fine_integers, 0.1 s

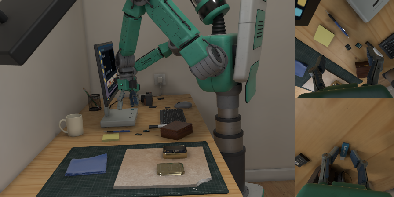R 678 -262 16, 0 0 -100, 88 -47 0, 34. L 414 241 137, 1 0 -100, -19 -98 0, 103. Base. Camera -318 1439 469, 45 -87 -21, -89 -45 -6
67768,-26214,1640,26900,16221,-6,3397,41353,24133,13698,-31272,2930,-80,10320,0,0,0

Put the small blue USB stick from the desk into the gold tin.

67721,-26233,1244,26891,16212,18,3396,41368,24127,13687,-31277,2929,-78,10321,1,7,-1
